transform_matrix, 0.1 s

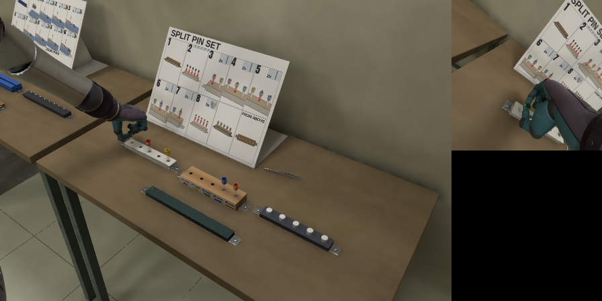R 570 475 37, 5 1 -100, 96 26 6, 3, tips 17 33 107, 18 58 109, 6 43 74, -10 40 66, -21 39 59. Base. Camera 181 -442 725, 50 62 -61, 78 -63 0
matrix: -0.259 0.964 0.053 0.570 0.966 0.258 0.015 0.475 0.000 0.055 -0.998 0.037; gripper: 0.003; thumb: 0.017 0.033 0.107; index: 0.018 0.058 0.109; middle: 0.006 0.043 0.074; ring: -0.010 0.040 0.066; little: -0.021 0.039 0.059
base: 0.000 0.000 0.000

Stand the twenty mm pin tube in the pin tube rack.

matrix: -0.259 0.965 0.053 0.570 0.966 0.258 0.014 0.475 0.000 0.055 -0.998 0.037; gripper: 0.000; thumb: 0.018 0.035 0.105; index: 0.019 0.055 0.106; middle: 0.006 0.043 0.071; ring: -0.010 0.040 0.063; little: -0.021 0.040 0.057
